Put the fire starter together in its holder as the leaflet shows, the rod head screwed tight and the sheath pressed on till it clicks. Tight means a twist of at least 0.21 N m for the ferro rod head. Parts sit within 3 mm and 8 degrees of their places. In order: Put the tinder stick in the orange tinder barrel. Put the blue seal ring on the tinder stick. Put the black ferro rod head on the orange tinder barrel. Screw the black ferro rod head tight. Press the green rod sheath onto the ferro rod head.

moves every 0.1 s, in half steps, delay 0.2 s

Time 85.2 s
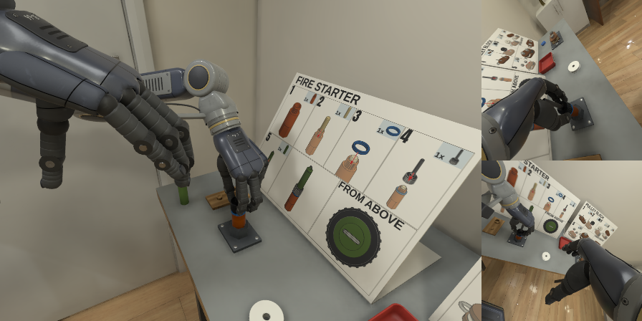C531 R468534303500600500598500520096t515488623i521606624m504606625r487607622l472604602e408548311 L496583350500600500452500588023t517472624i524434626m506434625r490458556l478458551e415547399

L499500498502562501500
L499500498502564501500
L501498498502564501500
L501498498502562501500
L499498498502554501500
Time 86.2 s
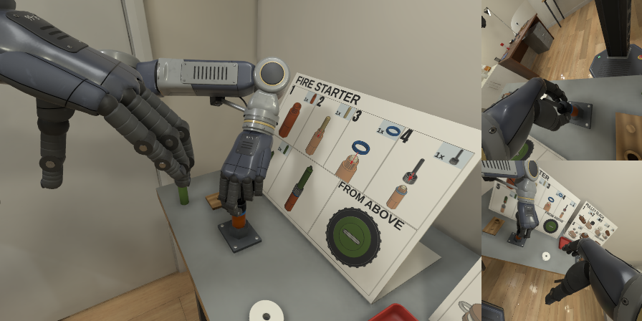C531 R468534303500600500598500520096t515488623i521606624m504606625r487607622l472604602e408548311 L496583350500600500546500589023t516471624i524434625m506434625r490457556l478458551e437531380

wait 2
Lt499492498i499505499m500504499
Lt499500500i500501500m500501500
Lt500502500i500499500m500499500
Lt500503500i500498500m500497500
Lt500503500i500497500m500496500
Lt500505500i499495500m500495500r500501502l500501501
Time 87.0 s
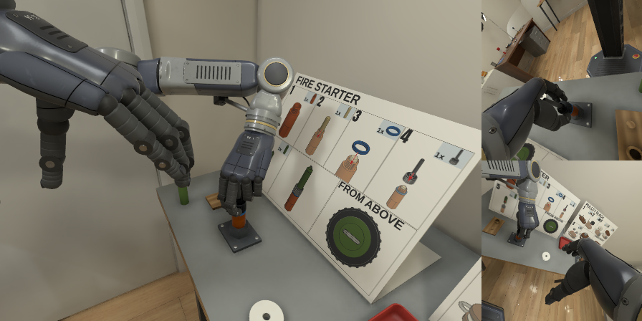C531 R468534303500600500598500520096t515488623i521606624m504606625r487607622l472604602e408548311 L497583350501600500548500588026t516473624i525432626m506432625r490457556l478458551e438530379

Lt499505500m500497500r500503503l501503503
Li499498500r500502506l500501504
Lr500501504l500501503
Ll500499504
Lr500500502l501501504
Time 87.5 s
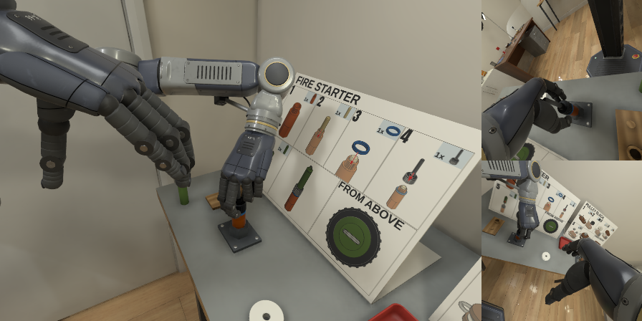C531 R468534303500600500598500520096t515488623i521606624m504606625r487607622l472604602e408548311 L497583350500600500548500588037t516479624i523427626m506427625r490460560l478460554e438530379

Lr500500502l501501504
Lr500500502
Lr500500502
Lr500500502
L497498497500494500500r500500502
L497498497500484500500e491504518
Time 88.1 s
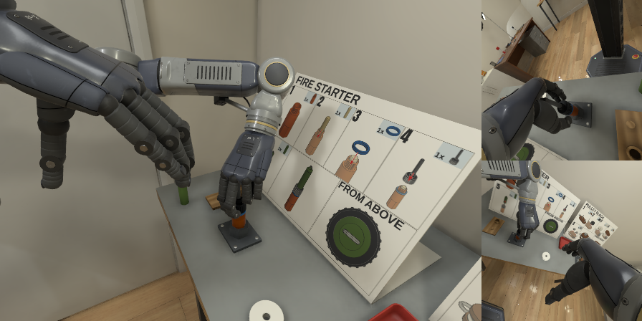C531 R468534303500600500598500520096t515488623i521606624m504606625r487607622l472604602e408548311 L497583350500600500548500588037t515479624i523427626m506427625r490460564l479461559e438531379

L496500499500472500500
L496500499500460500500
L498498499500446500500
L498498499500434500500
L496498499500428500500e441540551
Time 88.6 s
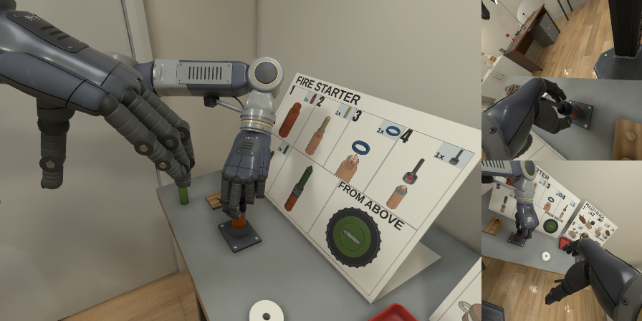C531 R468534303500600500598500520096t515488623i521606624m504606625r487607622l472604602e408548311 L496584350500600501523500597037t515479624i523427626m506427625r490460566l479461560e430536388

L496498499501426498500
L497498497501426498500
L497498497498426499500
L497498497498424499500e456522521
L499498498500424500500
